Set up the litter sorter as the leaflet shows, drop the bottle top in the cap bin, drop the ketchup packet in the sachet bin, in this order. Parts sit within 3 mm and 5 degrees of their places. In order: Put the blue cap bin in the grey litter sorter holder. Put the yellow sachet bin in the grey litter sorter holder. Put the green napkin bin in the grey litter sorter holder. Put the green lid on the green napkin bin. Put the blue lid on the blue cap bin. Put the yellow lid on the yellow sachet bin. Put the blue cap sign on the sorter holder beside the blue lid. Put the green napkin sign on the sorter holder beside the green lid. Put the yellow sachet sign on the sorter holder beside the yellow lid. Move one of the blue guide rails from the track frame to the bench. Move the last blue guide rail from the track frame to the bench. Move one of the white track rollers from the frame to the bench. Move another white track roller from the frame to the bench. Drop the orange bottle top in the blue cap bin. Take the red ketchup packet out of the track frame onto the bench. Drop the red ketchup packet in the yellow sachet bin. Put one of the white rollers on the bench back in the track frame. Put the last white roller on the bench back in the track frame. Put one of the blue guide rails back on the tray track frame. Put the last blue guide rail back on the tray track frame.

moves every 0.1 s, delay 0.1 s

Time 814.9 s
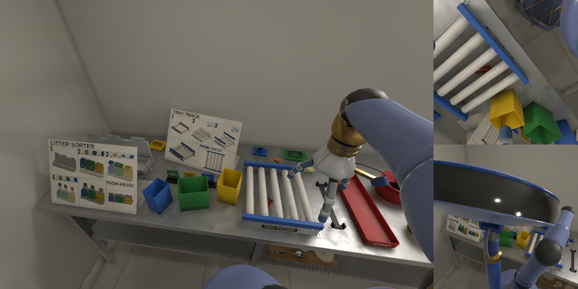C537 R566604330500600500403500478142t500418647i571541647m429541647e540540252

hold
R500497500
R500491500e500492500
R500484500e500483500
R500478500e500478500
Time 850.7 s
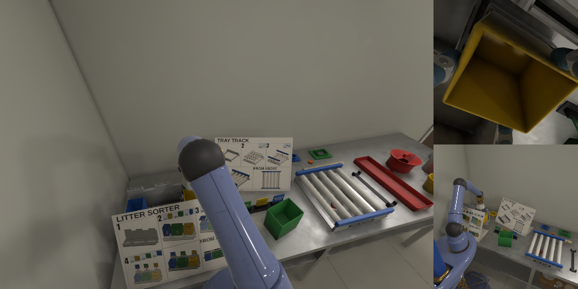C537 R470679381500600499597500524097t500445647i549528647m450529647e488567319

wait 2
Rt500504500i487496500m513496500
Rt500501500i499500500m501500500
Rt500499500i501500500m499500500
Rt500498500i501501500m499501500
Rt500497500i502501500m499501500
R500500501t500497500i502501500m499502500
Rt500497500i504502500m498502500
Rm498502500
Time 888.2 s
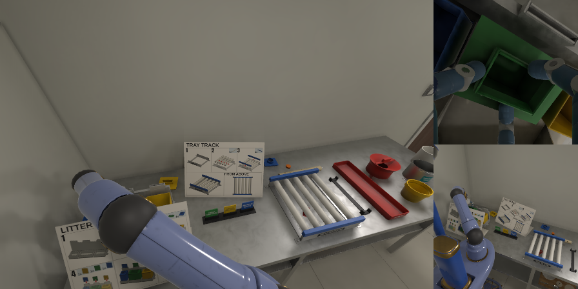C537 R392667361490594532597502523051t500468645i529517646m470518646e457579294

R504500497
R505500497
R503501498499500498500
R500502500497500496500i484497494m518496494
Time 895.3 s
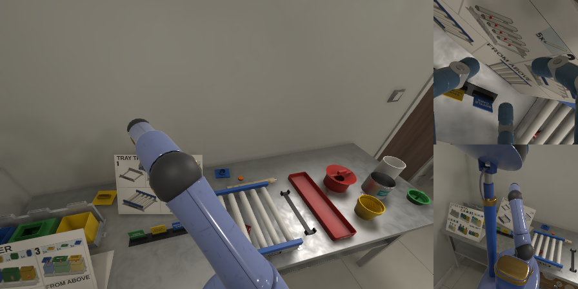C537 R433644390501597523597494523060t500462647i533519646m467519647e477566309

hold
R512502495
R526504490500499500500
R539506487500498500500
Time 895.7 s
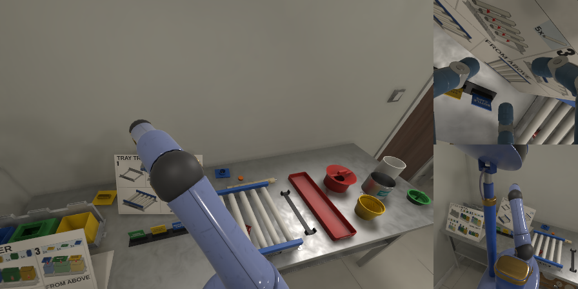C537 R438645388500597523597494524060t500462647i533519646m467519647e480562306

R546509486500498500500
R549509486500498500500
R550509488499497499500
R552511492499497499500
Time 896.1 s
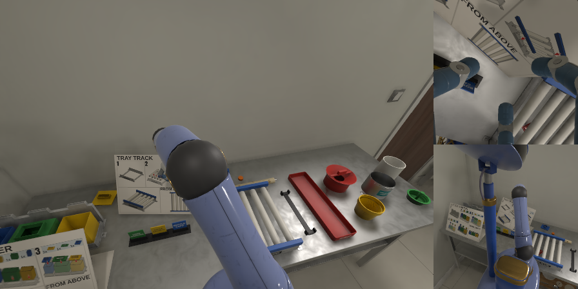C537 R459649382499597523596494528060t500462647i533519646m467519647e491552301

R552513496500497500500
R552513500500497500500
R551513506499497499500
R548514516499497499500
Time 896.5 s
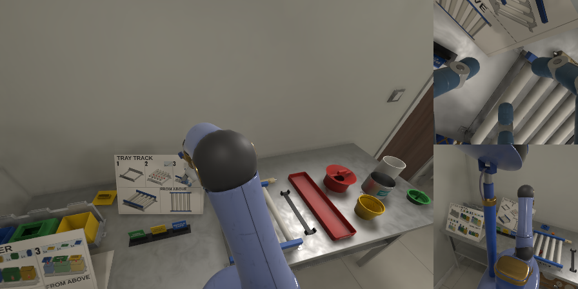C537 R482655382498597523594494532060t500462647i533519646m467519647e501549302

R545515525500496500500
R540514534500496500500
R533513540500496500500
R525513545500497500500
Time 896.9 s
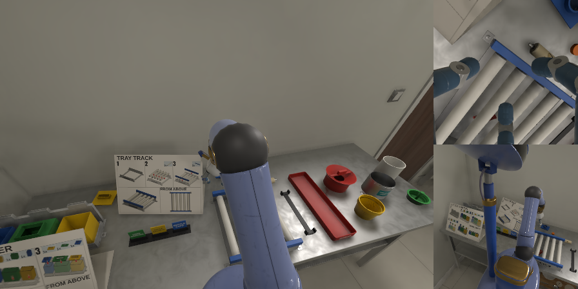C537 R499661396497597522592495538060t500462647i533519646m467519647e507554315

R519513548501497500500
R512515549501497500500
R507516550501497500500
R503519550501497500500
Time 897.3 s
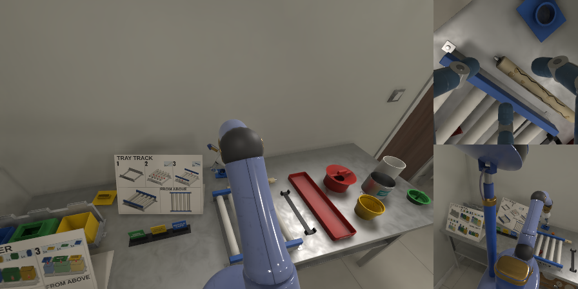C537 R506668417496598522590494542060t500462647i533519646m467519647e510569331

R501522549
R498526546502498500500
R496530541
R495533531
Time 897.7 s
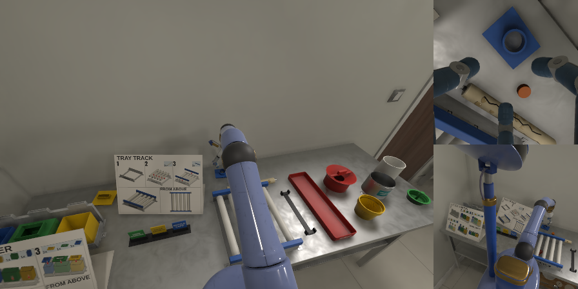C537 R506679437495598521589494545060t500462647i533519646m467519647e512593346

R497532520501499500500
R498525510
R499517504
R499509501
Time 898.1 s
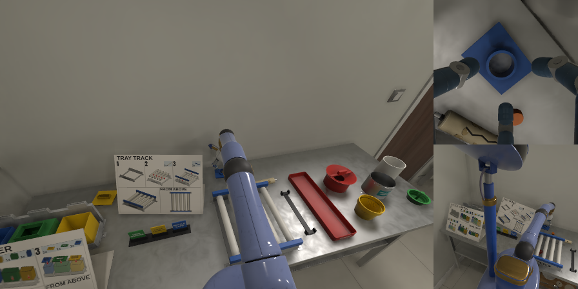C537 R505690442495598522589494546060t500462647i533519646m467519647e513608350

R499504501
R499502501
hold
hold
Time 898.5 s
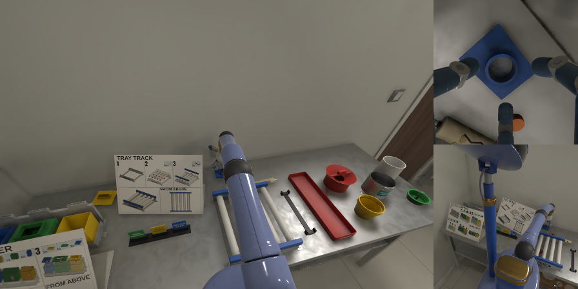C537 R505691442495597522589494546060t500462647i533519646m467519647e513609350

hold
R500507500501500501500
R499514500
R499517501
R499516500
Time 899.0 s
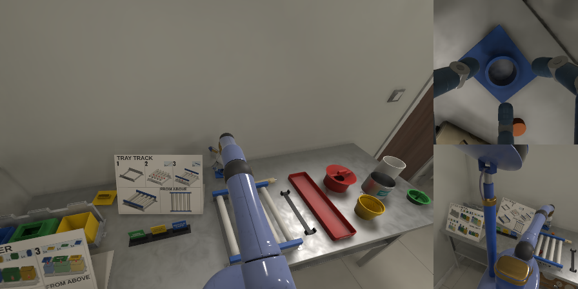C537 R505695442495597523589494546060t500462647i533519646m467519647e513612351

R500513500
R500509500t500503500i498499500m502499500
R500506500t500505500i496498500m504498500
R500504500t500505500
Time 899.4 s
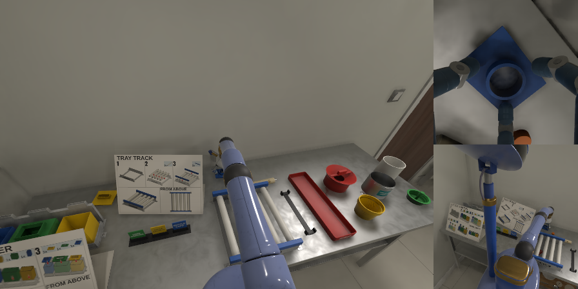C537 R505701442495597523589494546058t500463647i532518646m468519646e513615351

Rt500502500i499499500m502499500
Rt500506498i492496498m508495498
Rt500510497i488493496m512492496
Rt500514496i483490494m517490494
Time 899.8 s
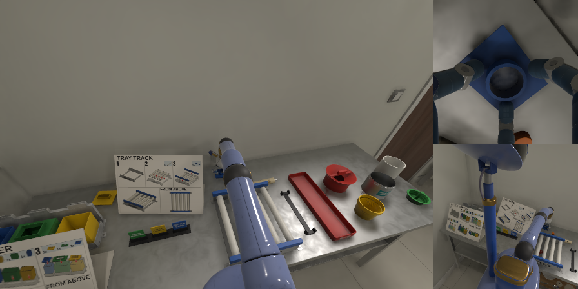C537 R505701442495597523589494546045t500469646i527515646m474516645e513616351

Rt500513496i485491494m515491494
R500500500t500513496i485492494m515491494
Ri488494496m515491494
Rm515490494
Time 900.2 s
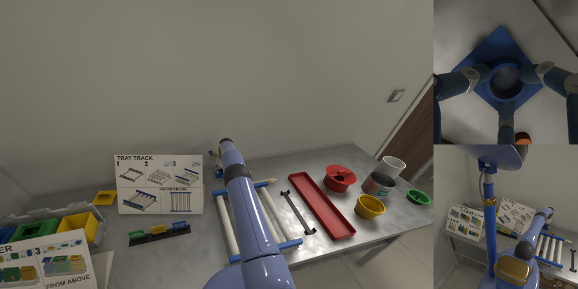C537 R505701443495597523589494546034t500474645i521512643m478513644e513615351

hold
R500499500i487494495
R500496500
R500493500
